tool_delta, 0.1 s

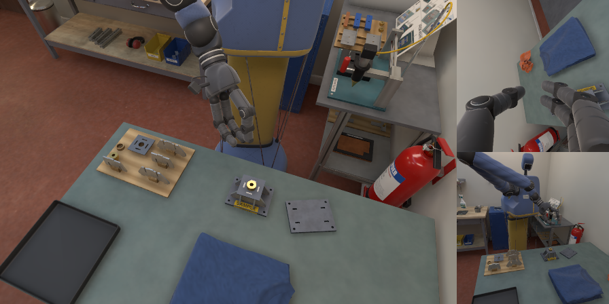R 31 515 417, 36 63 -69, -47 76 45, 28, tips 0 -26 177, 15 25 178, -15 25 178. Camera 941, 0 81 58, 100 0 0

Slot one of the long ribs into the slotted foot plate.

R528544499496493516501t500500500i500500500m500500500
